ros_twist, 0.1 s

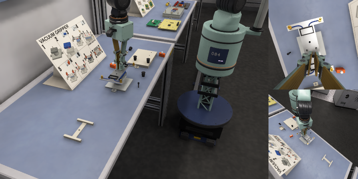R 716 -491 106, 0 -1 -100, -37 -93 1, 8. Base. Camera 1628 -59 682, -75 -29 -59, -36 93 0

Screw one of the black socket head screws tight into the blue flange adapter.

twist: {linear: {x: 0.000, y: 0.000, z: 0.000}, angular: {x: 0.00, y: 0.00, z: 0.00}}
gripper: {position: 0.000}
cmd_vel: {linear: {x: 0.000, y: 0.000}, angular: {z: 0.00}}
